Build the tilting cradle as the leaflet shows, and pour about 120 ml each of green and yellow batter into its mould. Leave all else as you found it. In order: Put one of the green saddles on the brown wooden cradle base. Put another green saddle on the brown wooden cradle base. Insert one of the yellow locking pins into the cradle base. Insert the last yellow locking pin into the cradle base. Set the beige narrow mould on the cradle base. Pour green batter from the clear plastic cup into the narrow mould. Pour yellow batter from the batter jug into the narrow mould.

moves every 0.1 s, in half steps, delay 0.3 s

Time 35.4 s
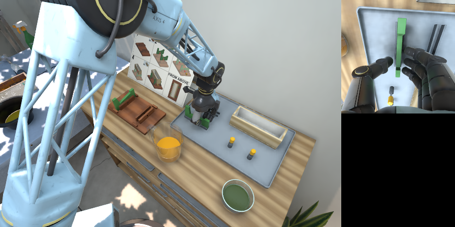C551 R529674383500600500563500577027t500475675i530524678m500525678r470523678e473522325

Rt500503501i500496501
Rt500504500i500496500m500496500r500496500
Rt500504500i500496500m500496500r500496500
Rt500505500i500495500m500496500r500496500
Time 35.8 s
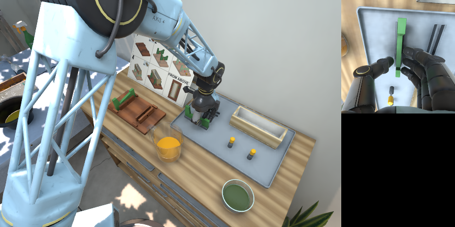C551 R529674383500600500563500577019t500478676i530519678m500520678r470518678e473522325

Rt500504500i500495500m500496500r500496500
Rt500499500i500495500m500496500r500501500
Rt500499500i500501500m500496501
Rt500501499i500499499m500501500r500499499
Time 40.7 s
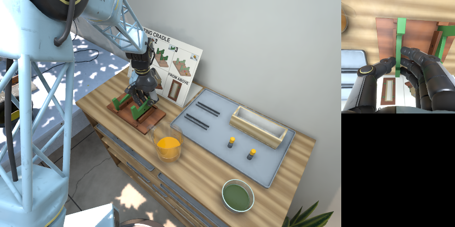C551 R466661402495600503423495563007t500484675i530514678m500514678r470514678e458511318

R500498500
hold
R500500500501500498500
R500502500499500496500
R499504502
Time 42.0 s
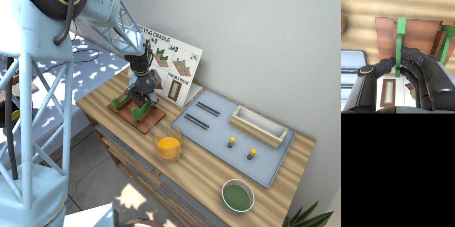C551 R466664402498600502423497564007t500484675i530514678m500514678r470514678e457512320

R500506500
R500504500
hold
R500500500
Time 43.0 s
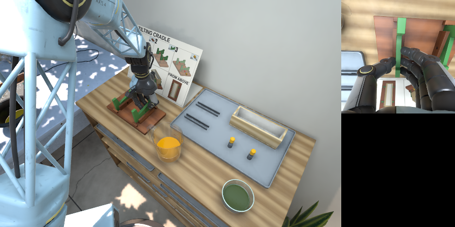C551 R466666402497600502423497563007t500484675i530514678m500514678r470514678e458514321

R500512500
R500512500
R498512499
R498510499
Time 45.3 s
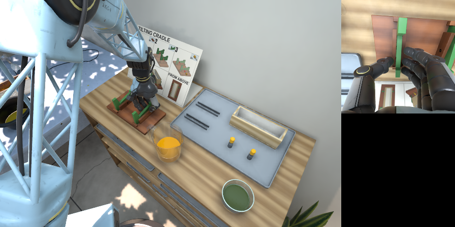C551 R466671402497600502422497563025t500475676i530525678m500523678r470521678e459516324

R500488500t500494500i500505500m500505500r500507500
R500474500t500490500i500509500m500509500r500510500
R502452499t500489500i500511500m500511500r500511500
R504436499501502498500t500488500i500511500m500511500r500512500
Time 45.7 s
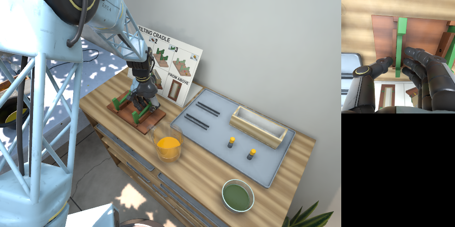C551 R466670402497600502422497563029t500473676i530526678m500525678r470525678e458515323

R511426497501502496500t500490500i500509500m500509500r500509500
R518426495504502493500t500494500
R527430491507502491500
R532438488507502490500m500501500
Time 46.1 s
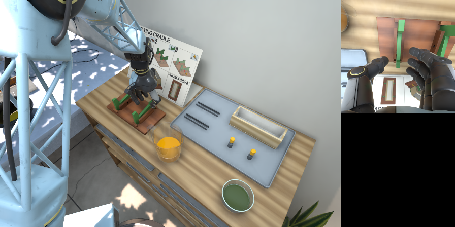C551 R467657402499600502423497564054t500460676i530538678m500538678r470538678e456509316

R527456491505502491500
R518474495504502495500
R511488497
hold
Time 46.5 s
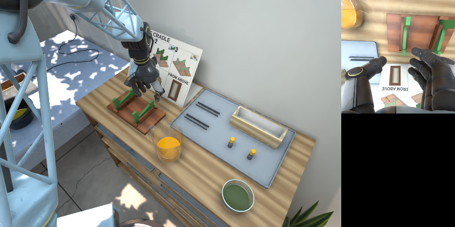C551 R473644400505600507424499565059t500458676i530541678m500540678r470540678e452503306

hold
hold
Rt500497501i500504501m500503501r500505501
Rt500486504i500520502m500515504r500520502
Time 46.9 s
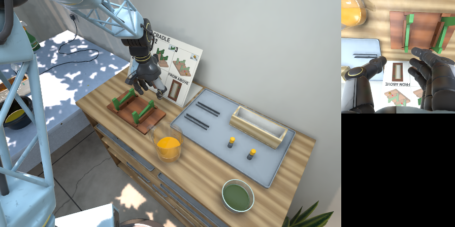C551 R475643399506599508424499565059t500458676i530541678m500540678r470540678e452502304

Rt500467504i500551498m500528503r500548499
Rt500456500i500569485m500540500r500566487
Rt500463496m500536496r500553484
Rt500478495i500530484m500523496r500533484
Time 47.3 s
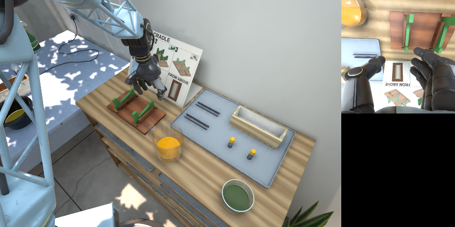C551 R475643399506599508424499565086t500445680i530562681m500555682r470562681e452502305

Ri500517487r500519487
Rt500494498r500512491
Rt500496499
R504500499501500498500t500502499m500496500
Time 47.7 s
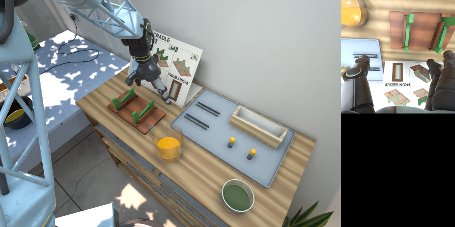C551 R475643399506599508424499565152t500411677i530618662m500590678r470619662e452502305

R510498494t500507500m500493500
R522498488503500497500t500510500m500490500
R537496479505500495500t500510500m500490500
R547494474508500494500t500510500m500490500
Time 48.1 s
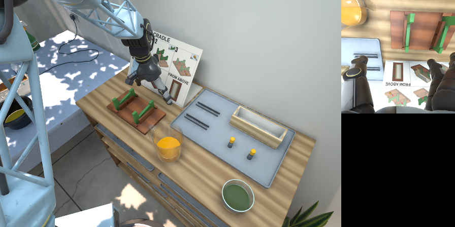C551 R476643399507599508424500565151t500411676i530624657m500586678r470623658e452502304

R552494471508500494500t500508500m500490500
R552496471508500494500t500507500m500489500
R554494471508500492500t500506500m500489500
R554492470508500492500t500506499m500489499
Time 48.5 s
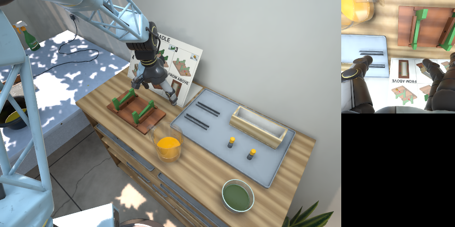C551 R485642394511599513424500565127t500423676i530624657m500573678r470623658e452500299

R552494469508500492500t500507499m500489499
R554494471508500492500t500508499m500489500
R554496470508500494500t500508500m500489501
R554494470508500494500t500509500m500489500
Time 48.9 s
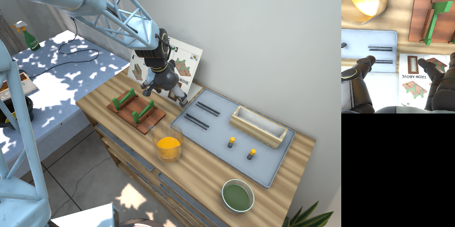C551 R497641387516597520424499565106t500430676i530624657m500559678r470623658e453498293

R554494470508502492500t500509500m500488500
R552494471508502492500t500510500m500488500
R552496471508500492500t500509500m500488500
R554496470507500491500t500509500m500488500
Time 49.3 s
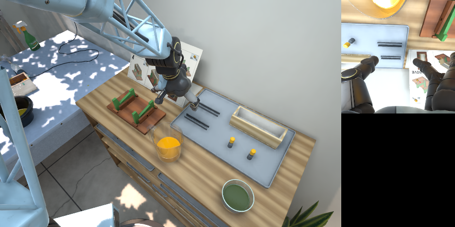C551 R509639381521594525424499565083t500440676i530624657m500546678r470623658e454496288

R552494469508500492500t500509500m500495500
R552494469508500494500t500511500m500495500
R555494468508500494500t500512500
R554496471508500492500t500512500
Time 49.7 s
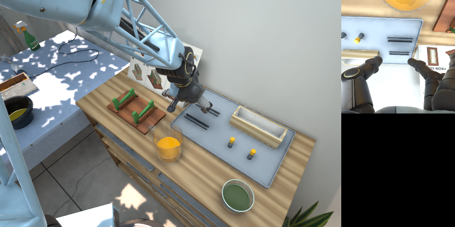C551 R520638375526592531424500565060t500450676i530624657m500533678r470623658e456495283

R550498470509500490500t500507500
R545500473511502491500t500504499i500499502m500492498r500500499
R540502476511502489500t500501500i500501500m500499500r500502498
R536506477514504487500t500504500m500501500r500502498
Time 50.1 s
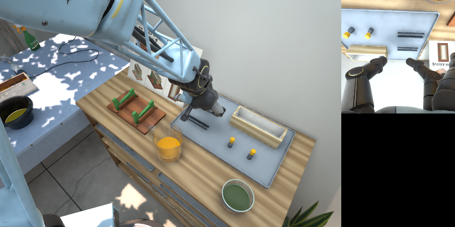C551 R531638368531588536424500565046t500462676i530624657m500531678r470623658e459495279

R529510479517504484500t500504499i500499501m500498499r500503497
R526512480518506482500t500509498i500495504m500489497r500499501
R523514484518506482500t500502500i500501499m500502500r500504497
R523514484518504482500i500503497m500506502
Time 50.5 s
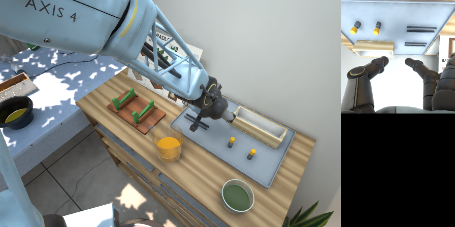C551 R539639363540580544426500567040t500465676i530624658m500528677r470621660e461495277

R524514480517504484500i500505496m500508502
R524514482517506484500i500505496r500503497
R523514484518506482500i500503497
R523514484518506482500i500501499
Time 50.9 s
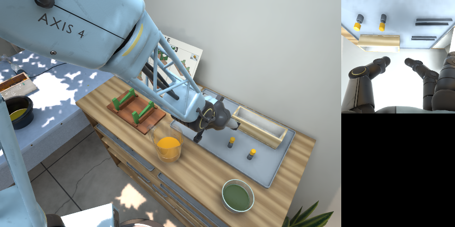C551 R545641360550569552428500569039t500468675i530622659m500529678r470623659e463496281

R524514482518506482500i500501499r500504497
R523516484516506482500
R521520483515504483500r500502498
R519526485514504487500
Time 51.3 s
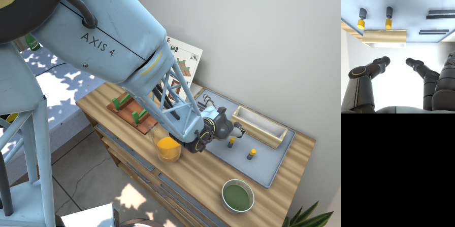C551 R550644356561555557431500573040t500467676i530623659m500530678r470623659e470500287

R514536487511502491500
R507546491507502491500
R504554493
R502558494
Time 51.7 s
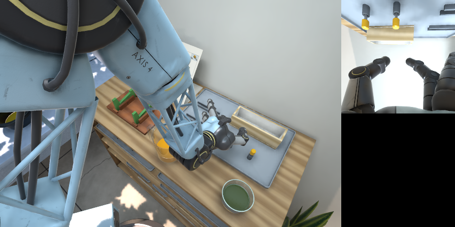C551 R554649353567543560433499574040t500467676i530623659m500530678r470625657e481508295

R500556494
R499546496
R499532498
R499518498
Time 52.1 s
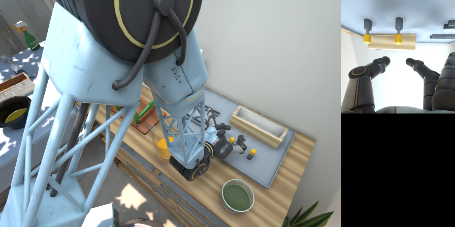C551 R555661352568541560434500575040t500467676i530623659m500530678r470625657e491518305

hold
hold
hold
hold
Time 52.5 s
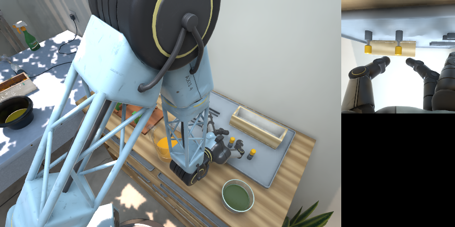C551 R555666351568541560434500575040t500467676i530623659m500530678r470625657e494522308

R500502500t500501500i500502498m500499500
R502508501t500504500m500495500
R503516503502500501500
R505520504t500504500m500496500
R505522504i500502498m500496499r500499501
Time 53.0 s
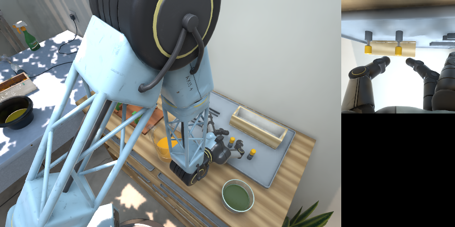C551 R555666351568541560434500575038t500468676i530623659m500529678r470625657e495523309

R505522505t500507498i500499501m500490497r500495505
R503518505t500501500i500503497m500500501r500500499
R501510502t500503500i500502498m500497500r500499500
Rt500498501i500504496m500505501r500503497
